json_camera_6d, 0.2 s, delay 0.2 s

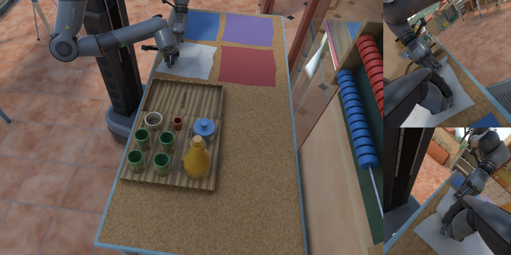R -99 -291 1220, -1 59 81, 14 -80 58, 4, tips 16 36 124, 24 58 125, 6 55 124, -13 40 67. L -74 -413 1309, -1 58 82, 14 -81 57, 4, tips 16 -37 123, 24 -57 125, 6 -57 124, -13 -40 67. Base. Camera 836, 0 -59 -81
{"right": {"position": [-0.099, -0.291, 1.220], "rotation": [-0.991, -0.114, 0.074, 0.136, -0.800, 0.584], "gripper": 0.004, "thumb": [0.016, 0.036, 0.124], "index": [0.024, 0.058, 0.125], "middle": [0.006, 0.055, 0.124], "ring": [-0.013, 0.040, 0.067]}, "left": {"position": [-0.074, -0.413, 1.309], "rotation": [-0.991, -0.117, 0.068, 0.135, -0.808, 0.574], "gripper": 0.004, "thumb": [0.016, -0.037, 0.123], "index": [0.024, -0.057, 0.125], "middle": [0.006, -0.057, 0.124], "ring": [-0.013, -0.040, 0.067]}, "base": [0.000, 0.000, 0.000]}

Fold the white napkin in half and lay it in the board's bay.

{"right": {"position": [-0.101, -0.281, 1.217], "rotation": [-0.991, -0.118, 0.071, 0.137, -0.798, 0.587], "gripper": 0.005, "thumb": [0.017, 0.035, 0.124], "index": [0.024, 0.056, 0.124], "middle": [0.006, 0.057, 0.124], "ring": [-0.013, 0.041, 0.067]}, "left": {"position": [-0.073, -0.413, 1.310], "rotation": [-0.991, -0.117, 0.068, 0.135, -0.810, 0.571], "gripper": 0.004, "thumb": [0.016, -0.037, 0.123], "index": [0.024, -0.059, 0.124], "middle": [0.006, -0.058, 0.124], "ring": [-0.013, -0.040, 0.067]}, "base": [0.000, 0.000, 0.000]}
